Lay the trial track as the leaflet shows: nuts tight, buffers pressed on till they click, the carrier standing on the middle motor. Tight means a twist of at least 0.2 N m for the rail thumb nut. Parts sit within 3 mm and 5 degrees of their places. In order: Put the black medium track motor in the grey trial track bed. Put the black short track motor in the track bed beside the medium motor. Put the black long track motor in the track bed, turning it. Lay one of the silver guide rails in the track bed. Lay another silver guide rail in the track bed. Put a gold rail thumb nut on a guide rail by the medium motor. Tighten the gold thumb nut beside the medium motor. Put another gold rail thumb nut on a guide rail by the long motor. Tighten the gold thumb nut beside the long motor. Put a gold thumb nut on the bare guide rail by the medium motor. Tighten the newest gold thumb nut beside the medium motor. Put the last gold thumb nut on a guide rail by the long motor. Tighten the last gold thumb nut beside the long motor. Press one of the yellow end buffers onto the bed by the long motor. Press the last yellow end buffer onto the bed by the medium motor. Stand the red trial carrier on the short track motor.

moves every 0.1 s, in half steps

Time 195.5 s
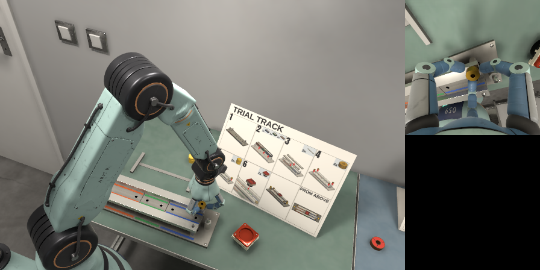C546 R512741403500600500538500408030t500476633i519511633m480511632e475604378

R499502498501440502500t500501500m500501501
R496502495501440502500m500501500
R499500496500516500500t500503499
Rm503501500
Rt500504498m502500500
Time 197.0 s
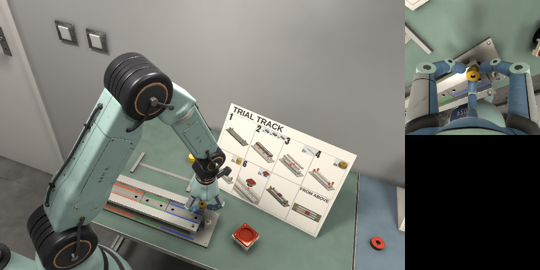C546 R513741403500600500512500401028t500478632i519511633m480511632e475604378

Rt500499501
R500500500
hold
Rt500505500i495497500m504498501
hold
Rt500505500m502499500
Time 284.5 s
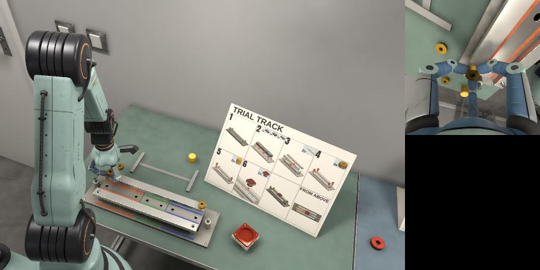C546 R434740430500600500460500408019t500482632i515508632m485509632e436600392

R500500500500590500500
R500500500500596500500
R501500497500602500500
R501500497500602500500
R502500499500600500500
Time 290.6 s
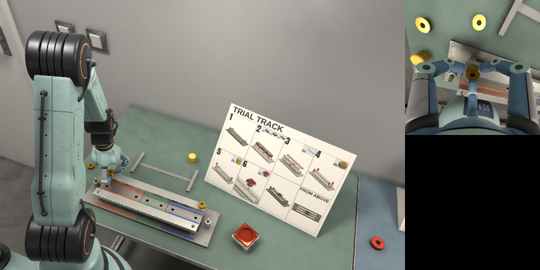C546 R434740430500600500590500457030t500477632i520511633m481512632e436600392

R500500500500398500500
R500500500500398500500
R500500500500400500500
R500500500500400500500
R501500502500400500500
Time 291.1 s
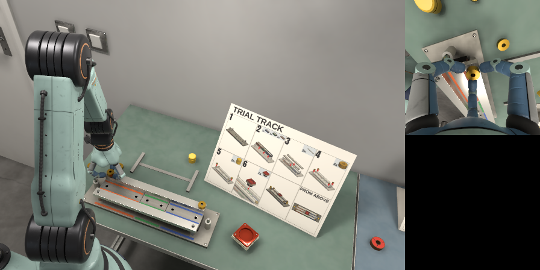C546 R434740430500600500588500548030t500477632i520511633m481512632e436600392

R501500502500398500500
R500500500500398500500
R499500498500398500500
R500500500500400500500
R500500500500400500500
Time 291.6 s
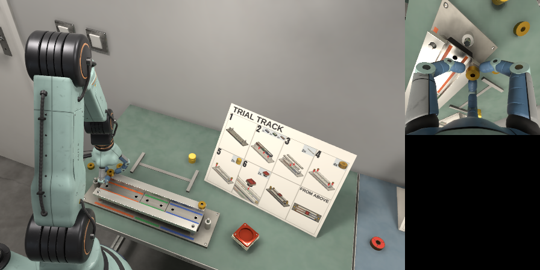C546 R434740430500600500511499599030t500477632i520511633m481512632e436600391

R500500500500400500500
R500500500500400500500
R499500498500398500500
R499500498500400500500
R500500500499400498500
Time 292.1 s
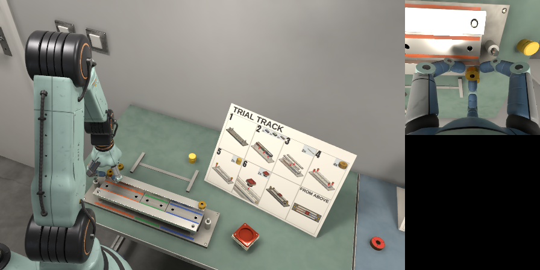C546 R434740430500600500426499567030t500477632i520511633m481512632e436600391

R501500502499398498500
R500502500500400500500
R500502500500398500500
R500500500500400500500
R501498502500400500500
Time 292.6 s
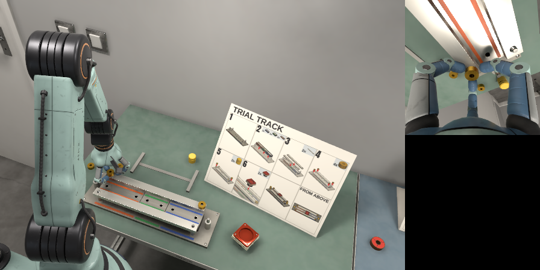C546 R434741430500600500402500479030t500477632i520511633m481512632e436600392

R501498502500400500500
R500498500500398500500
R500500500502400499500
R500500500502402499500
R500500500500420500500
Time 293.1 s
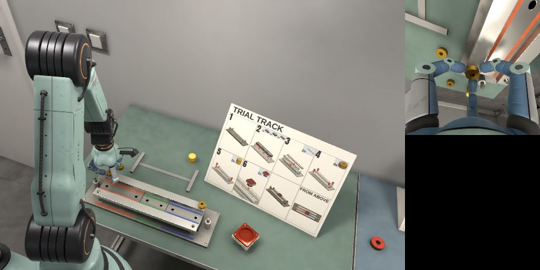C546 R434740430500600500458500409030t500477632i520511633m481512632e436600391

R500500500500444500500
R500500500500470500500
hold
hold
Rt500505500i495498500m504497500
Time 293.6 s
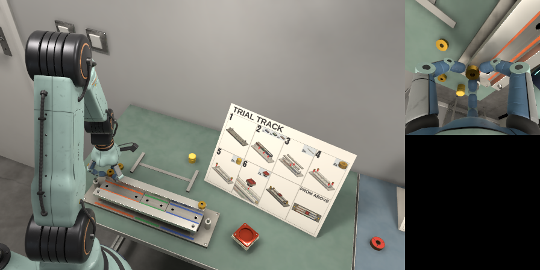C546 R434740430500600500476500403029t500477632i520511633m481511632e436600391

hold
Ri495498500m504497500
Rt500503500i495497499m504498500
Rt500499500i498499499m501499499
R500502500t500501498i496497497m504498497
Rt500503497i494496495m506497495
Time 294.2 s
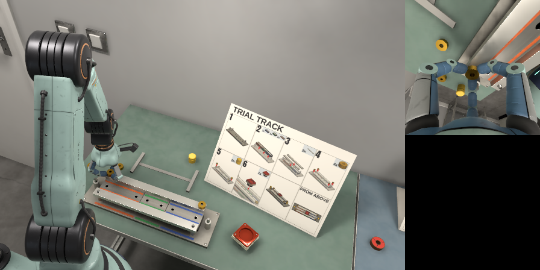C546 R434740430500600500476500403020t500481632i515509633m485509632e436600392

hold
Rm505497497
Rt500503499i495497497
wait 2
R500500500500520500500
R500500500500544500500
R500500500500570500500
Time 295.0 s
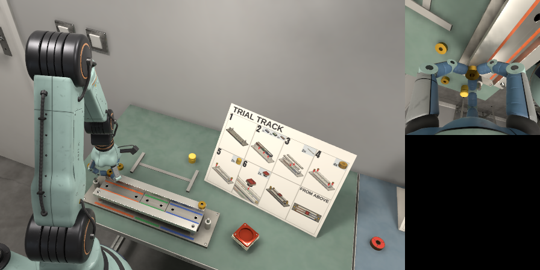C546 R434741430500600500461500408019t500482631i515508632m485509632e436600392

R500500500500590500500
R500500500500600500500
R502500499500602500500
R502500499498600501500
R502500499498602501500
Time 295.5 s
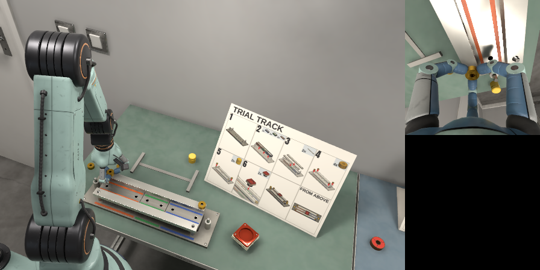C546 R434741430500600500404500473019t500482631i515509632m485509632e436600392

R501500497500602500500
R501500497500602500500
R501500497501602502500
R502500499501600502500
R501500497500602500500
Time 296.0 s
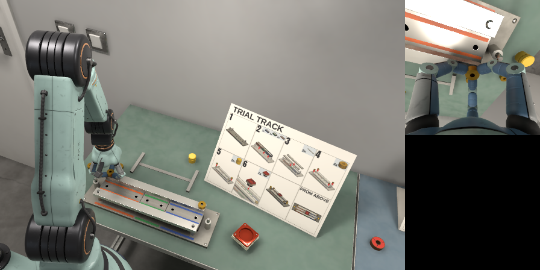C546 R434741430500600501422499563019t500482631i515509632m485509632e436600392

R501500497500602500500
R499500498500600500500
R499500498500602500500
R499500498501602502500
R499500498501600502500
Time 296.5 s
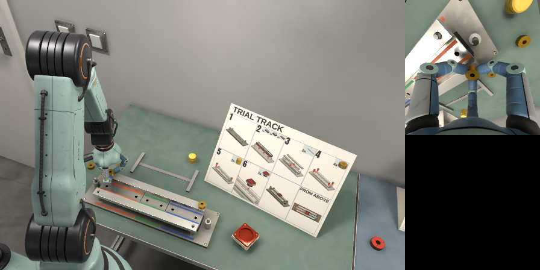C546 R434741430500600501506499600019t500482631i515509632m485509632e436600392

R499500498500602500500m504495497
R499500498500600500500
R499500498500600500500
R499500498500600500500
R499500498501600502500
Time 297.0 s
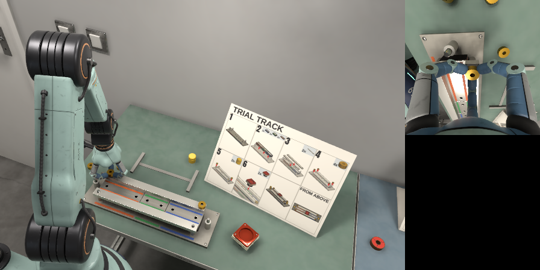C546 R434741430500600500584500554019t500482631i515509632m485508632e436600392

R499500498501602502500
R497500499500602500500
R498500501500602500500
R500500500500600500500
R500500500500600500500
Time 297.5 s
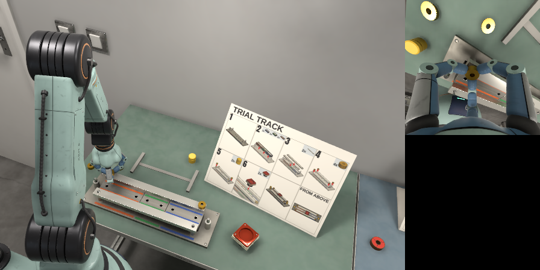C546 R434741430500600500593500463019t500482632i515509632m485508632e436600392

R498498501500600500500m505497497
R500498500500596500500
R500500500500580500500
R498500501500556500500
R500498500500530500500
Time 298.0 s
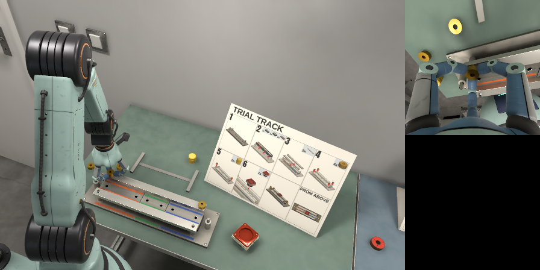C546 R434741430500600500539500408019t500482632i515508632m485508632e436600392

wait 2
Rt500502499i496498498m503497498
Rt500501499i499499499m501499499
Rt500499500i501501500m499501500
Rt500497500i503502500m497502500
Rt500496500
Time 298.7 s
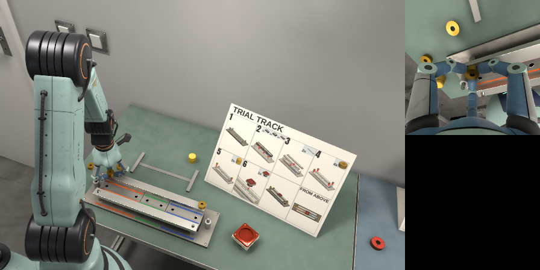C546 R434740430500600500535500406024t500480632i517510632m483510632e436600392

Ri502501500
Rt500499500i502501500m498501500
hold
Ri501501500
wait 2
R498502501500480500500t500499501
R498502501500456500500
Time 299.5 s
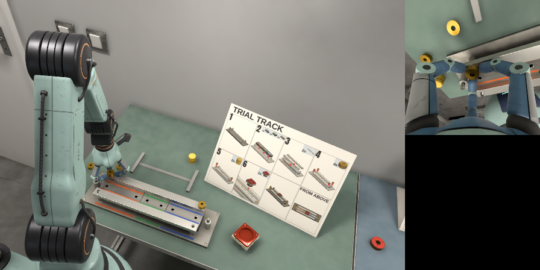C546 R434741430500600500541500409029t500478632i519511633m481511632e436600392

R501500502500430500500
R500498500500410500500
R500500500500400500500m500501501
R500500500500398500500
R500500500500400500500
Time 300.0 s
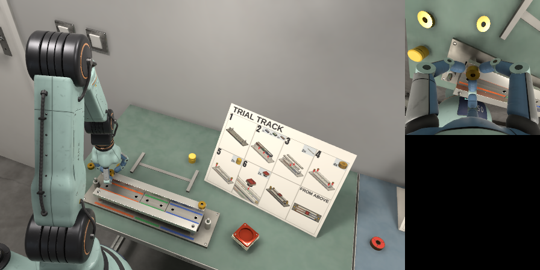C546 R434741430500600500594500467030t500477633i519511633m480512633e436600392

R500500500500400500500
R500500500500400500500
R500500500500400500500
R500500500500398500500
R500500500500398500500
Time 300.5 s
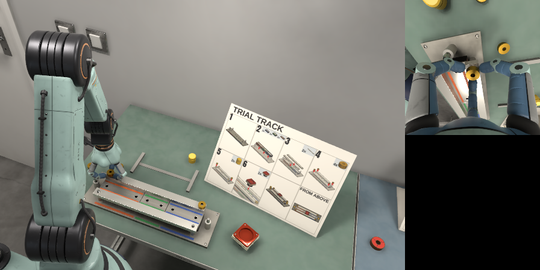C546 R434741430500600500582500558030t500477633i519511633m480512633e436600392

R500500500500400500500
R500500500500400500500
R500500500500402500500
R500500500500398500500
R500500500500398500500
